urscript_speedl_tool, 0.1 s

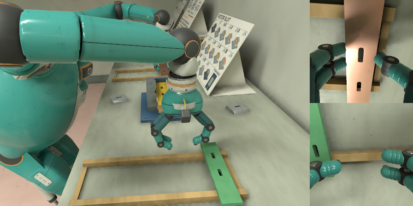R 48 343 485, 0 100 0, -100 0 -4, 48, tips 0 -33 129, 12 32 131, -12 32 131. L 26 366 1185, 0 100 0, 100 0 4, 34, tips 0 25 144, 12 -26 146, -12 -26 146. Base. Camera 401, -2 43 90, 100 5 0

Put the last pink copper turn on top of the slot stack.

speedl(in_tool([0.000, 0.000, 0.000, 0.00, 0.00, 0.00]), a=5) # right
rq_move(158) # right
set_thumb([0.000, 0.000, 0.000]) # right
set_index([0.000, 0.000, 0.000]) # right
set_middle([0.000, 0.000, 0.000]) # right
speedl(in_tool([-0.003, -0.003, -0.031, 0.00, 0.00, 0.00]), a=5) # left
rq_move(217) # left
set_thumb([0.000, 0.000, 0.000]) # left
set_index([0.000, 0.000, 0.000]) # left
set_middle([0.000, 0.000, 0.000]) # left
set_base([0.000, 0.000, 0.00])
